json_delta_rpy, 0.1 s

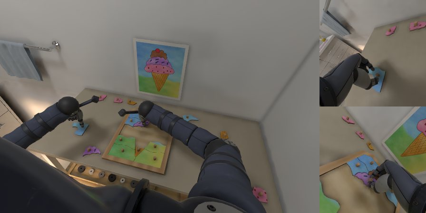R 578 23 29, 2 0 -100, 93 37 2, 0, tips 16 36 124, 17 59 125, 7 45 63, -10 43 56, -22 42 51. L 478 320 48, 0 0 -100, -65 -76 0, 12, tips 15 -28 124, 15 -66 125, 6 -44 74, -10 -40 66, -22 -39 59. Base. Camera 62 -170 656, 71 16 -68, 25 -97 4

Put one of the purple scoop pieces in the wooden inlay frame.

{"right": {"position": {"x": 1.4, "y": -0.2, "z": 0.3}, "rotation": {"roll": 0.0, "pitch": 0.0, "yaw": 0.5}}, "left": {"grip": 0.13}}
